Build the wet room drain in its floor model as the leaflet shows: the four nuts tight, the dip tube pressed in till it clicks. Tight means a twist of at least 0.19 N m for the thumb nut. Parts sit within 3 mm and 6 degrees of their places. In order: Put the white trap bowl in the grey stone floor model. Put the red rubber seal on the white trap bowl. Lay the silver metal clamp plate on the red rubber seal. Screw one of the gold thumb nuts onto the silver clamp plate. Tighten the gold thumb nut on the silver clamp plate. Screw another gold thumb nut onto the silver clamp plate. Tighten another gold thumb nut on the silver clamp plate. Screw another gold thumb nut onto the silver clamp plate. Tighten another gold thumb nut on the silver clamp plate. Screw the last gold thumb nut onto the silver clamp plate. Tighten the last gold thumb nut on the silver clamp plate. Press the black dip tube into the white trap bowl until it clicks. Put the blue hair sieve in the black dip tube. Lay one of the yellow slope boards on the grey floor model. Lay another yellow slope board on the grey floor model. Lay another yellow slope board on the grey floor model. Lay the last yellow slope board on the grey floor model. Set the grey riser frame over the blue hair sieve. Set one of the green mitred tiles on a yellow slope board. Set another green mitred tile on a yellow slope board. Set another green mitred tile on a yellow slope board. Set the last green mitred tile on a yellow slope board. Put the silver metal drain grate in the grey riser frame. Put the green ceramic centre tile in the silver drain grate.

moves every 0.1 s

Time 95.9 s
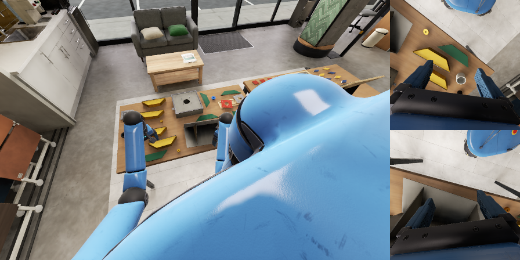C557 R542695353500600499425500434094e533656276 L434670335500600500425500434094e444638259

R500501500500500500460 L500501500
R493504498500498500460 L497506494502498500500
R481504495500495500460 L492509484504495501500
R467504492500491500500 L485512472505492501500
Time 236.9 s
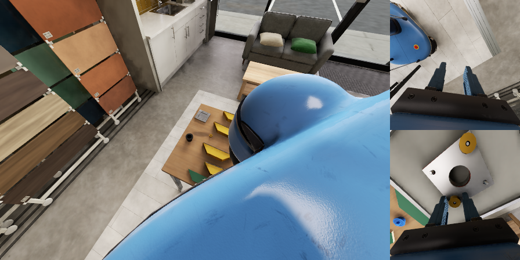C557 R650697359499600500434500575034e585629314 L390710155500600500405500468040e452656206

R500503500500451500500
R500503500500451500500
R500504500500450500500
R500504500500451500500
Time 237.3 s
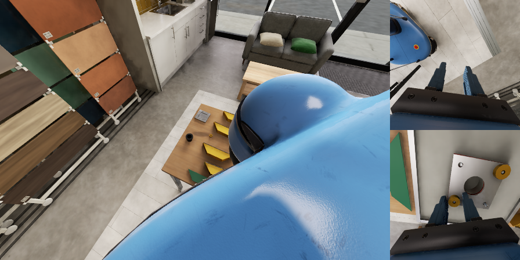C557 R650697359500600500400500499034e585629314 L390710155500600500405500468040e452656206

R500504500500454500500
R500503500500472500500
R500503500500491500500
hold
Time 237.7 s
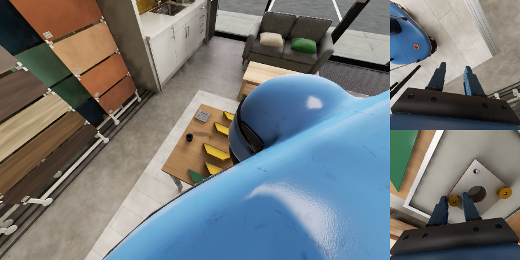C557 R650697359500600499406499465034e585629314 L390710155500600500405500468040e452656206

R500504500500500500466
hold
hold
hold
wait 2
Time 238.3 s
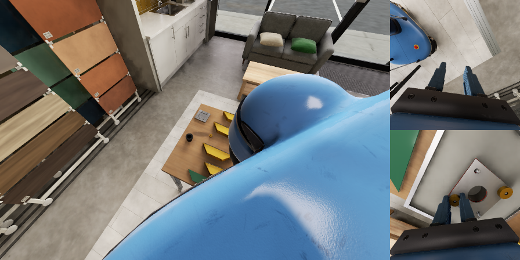C557 R650697359500600500406500465022e585629314 L390710155500600500405500468040e452656206

R499504499500504500500
R499504499500521500500
R499504499500539501500
R499504499500547501500
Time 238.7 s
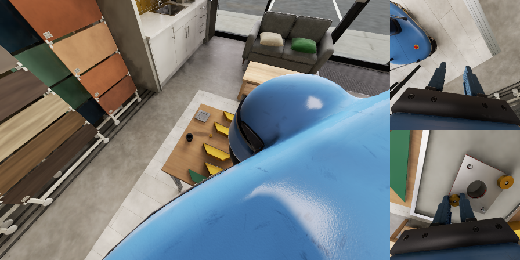C557 R650697359500600500400500496022e585629314 L390710155500600500405500468040e452656206

R499504499500549500500
R499504499500550500500
R499504499500550501500
R499504499500549501500
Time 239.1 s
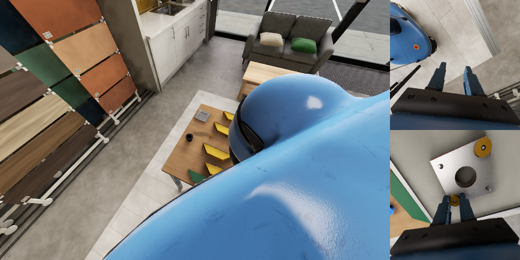C557 R650697359500600500424500565022e585629314 L390710155500600500405500468040e452656206

R499504499500549500500
R498504499500549501500
R498504500500549501500
R498504500500549501500
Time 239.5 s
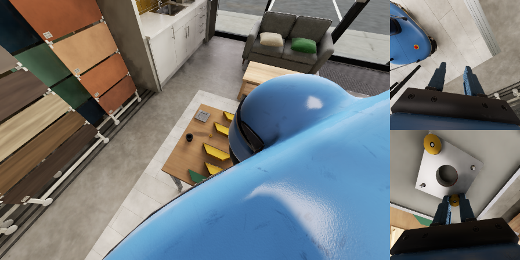C557 R650697359500600500480500598022e585629314 L390710155500600500405500468040e452656206

R498504500500549501500
R498504500500549500500
R498504500500546500500
R498504500500529501500
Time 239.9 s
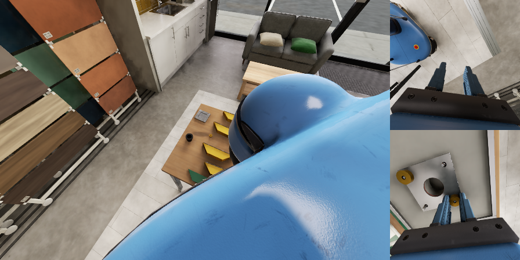C557 R650697359500600500558500581022e585629314 L390710155500600500405500468040e452656206

hold
hold
hold
R498504501500523501500
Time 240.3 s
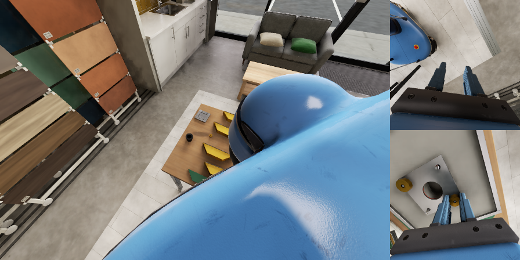C557 R650697359500600500565500576022e585629314 L390710155500600500405500468040e452656206

R498504501500541501500
R498504501500529500500
R499504501500511500500
hold
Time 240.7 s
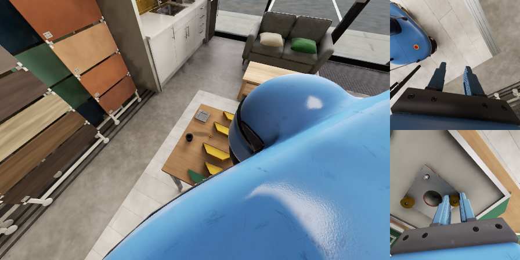C557 R650697359500600500589500546022e585629314 L390710155500600500405500468040e452656206

hold
R499504500500518500500
R499504500500531500500
R499504500500523501500
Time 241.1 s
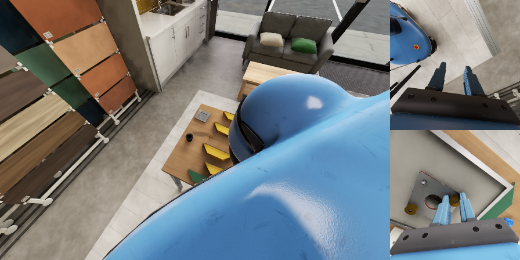C557 R650697359500600500595500530023e585629314 L390710155500600500405500468040e452656206

R499504500
R499504499500502500500
hold
hold
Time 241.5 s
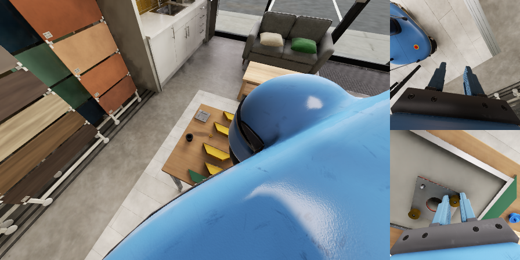C557 R650697359500600500599500517023e585629314 L390710155500600500405500468040e452656206

R499504499500501500516
hold
hold
hold
R500501500
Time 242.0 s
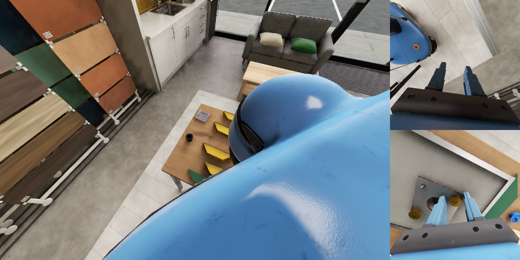C557 R650697359500600500599500516039e585629313 L390710155500600500405500468040e452656206

R500492501
R499483501500499500500
R490488501500493500500
R479497501500486500504
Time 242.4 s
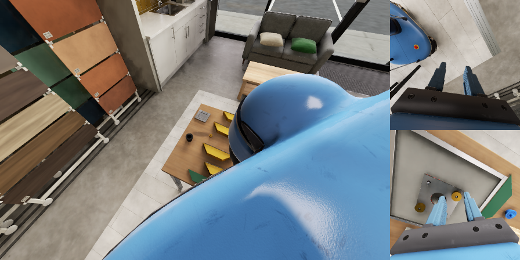C557 R648691360500600501598500521039e583631313 L390710155500600500405500468040e452656206

R466501503500478500500
R456501505500471500500
R450501506499466501500
R447501506499464501500
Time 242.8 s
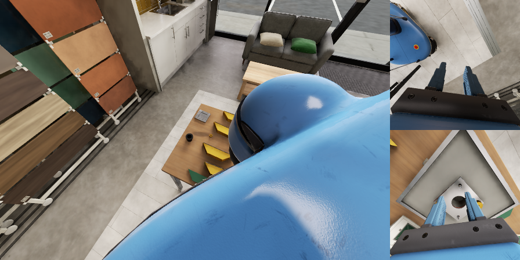C557 R633690361500600501585499553043e570641309 L390710155500600500405500468040e452656206

R446502506500463500500
R447503506500463500500
R449504506500462501500
R450506506500461501500
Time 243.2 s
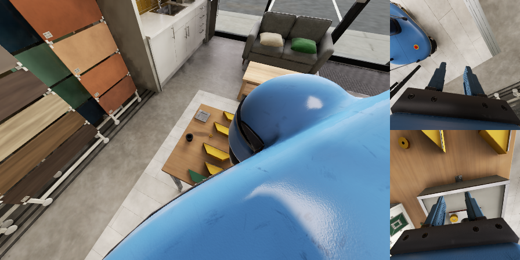C557 R607689364500600500536500593043e556648304 L390710155500600500405500468040e452656206

R450509506500460501500
R451512505500460501500
R453514505500460500500
R454515506500460500500
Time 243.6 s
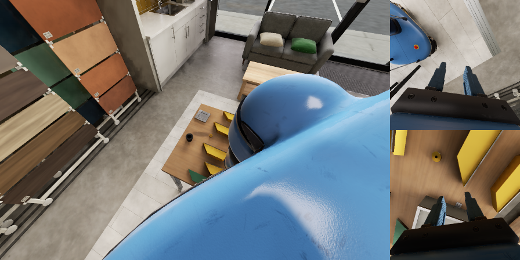C557 R585692367500600500475500597043e546652299 L390710155500600500405500468040e452656206

R454515506500460501500
R455515506500460501500
R455516506500460500500
R455516506500460500500
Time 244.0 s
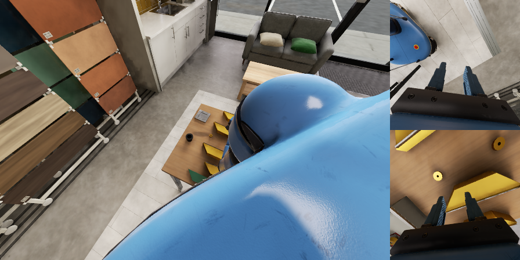C557 R564697369500600500423500564043e539654295 L390710155500600500405500468040e452656206

R455515506500460501500
R455514506500460501500
R456515505500461500500
R459514505500464500500
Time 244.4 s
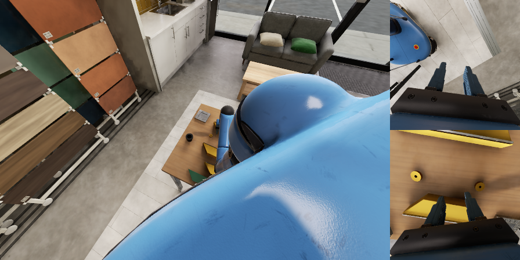C557 R547701372500600500401500515043e535654293 L390710155500600500405500468040e452656206

R465512504500470501500
R472511504500476501500
R481509503500484500500
R489507502500490500500
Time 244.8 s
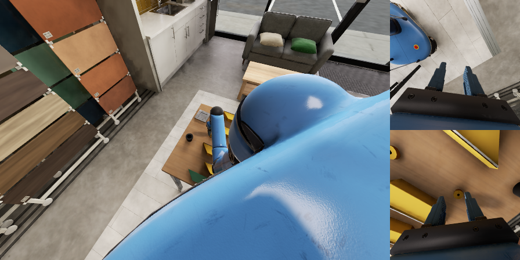C557 R532705373501600499405500470043e533654294 L390710155500600500405500468040e452656206

R495505501
hold
hold
R500513499501500501500
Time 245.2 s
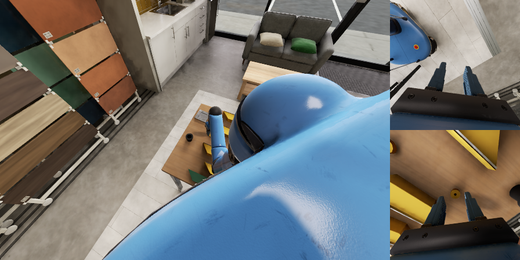C557 R530706374500600499406500466043e532654294 L390710155500600500405500468040e452656206

R499522499
R499523499
R500518500
R500511499
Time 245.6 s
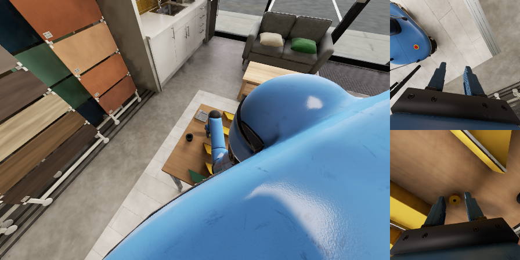C557 R530713373500600500406500466043e532654293 L390710155500600500405500468040e452656206

R500506500
R500504500
R500503500500500500460
R500503500500500500460
R500504500500500500460
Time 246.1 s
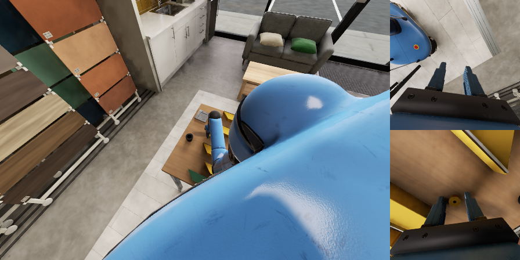C557 R530714373500600500406500466043e532654293 L390710155500600500405500468040e452656206

hold
R500504500500500500466
hold
R500501500
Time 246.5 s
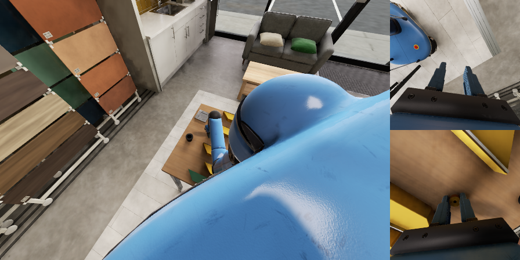C557 R530714373500600500406500466024e532654293 L390710155500600500405500468040e452656206

R500491500
R501480500
R500480500
R500486499
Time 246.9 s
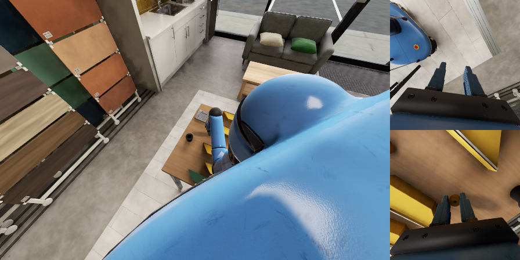C557 R530706373500600500406500466024e532654293 L390710155500600500405500468040e452656206

R500494500
hold
R500504500
hold
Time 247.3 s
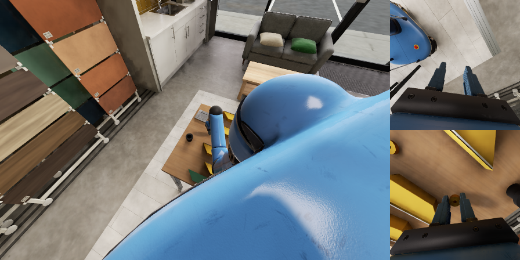C557 R530703373500600500406500466024e532654294 L390710155500600500405500468040e452656206

hold
hold
R507500498500498500500
R516497496500495500500
R530497492500490500500
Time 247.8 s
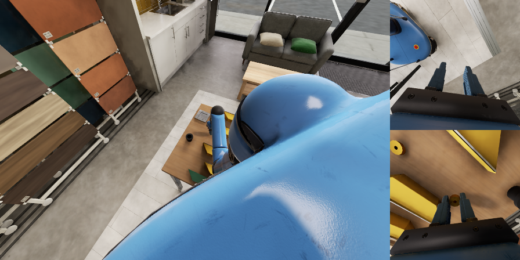C557 R534702372500600500407500462024e533654293 L391710155500600500405500468040e452656206

R543498488500487500500
R552497485500484500500
R557497484500482499500
R560497484500482499500
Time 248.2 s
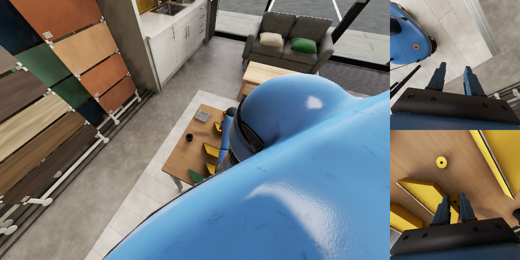C557 R552699367499600501417499444024e536655290 L390710155500600500405500468040e452656206

R560497485499482499500
R559497485499481499500
R559497485500481499500
R559497485500482499500
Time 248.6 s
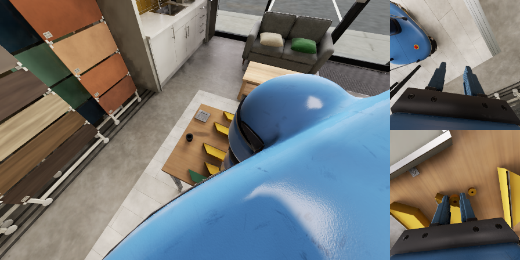C557 R581696360499600500439499421024e542654292 L390710155500600500405500468040e452656206

R559497484500482499500
R559496484500481499500
R560496485500481499500
R560496485500482499500
